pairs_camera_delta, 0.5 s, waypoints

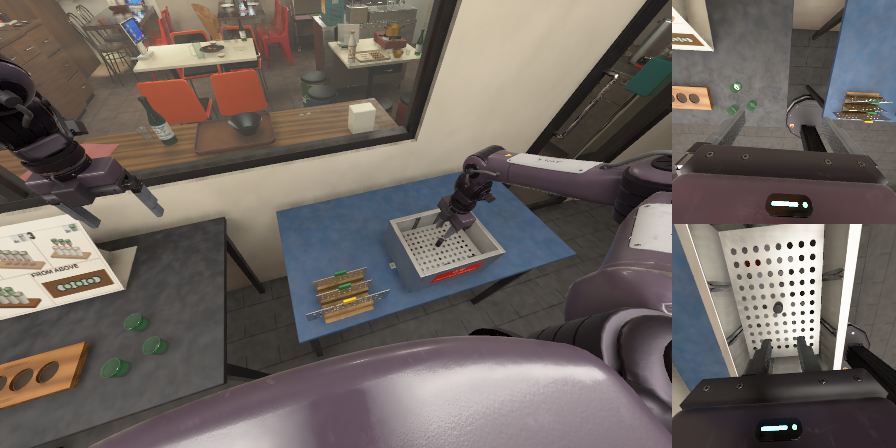R 371 20 771, 0 60 80, 28 77 -57, 36. L -431 -18 459, 0 60 80, 97 -19 15, 110. Base. Camera 840, 0 -60 -80

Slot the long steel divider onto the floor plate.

R: position x=-161 y=+86 z=-49 rotation rx=-0.1 ry=+0.0 rz=+0.0 | L: position x=-1 y=+0 z=+0 rotation rx=+0.1 ry=+0.0 rz=+0.0 | base forward=+0 left=+0 turn_left=+0.0
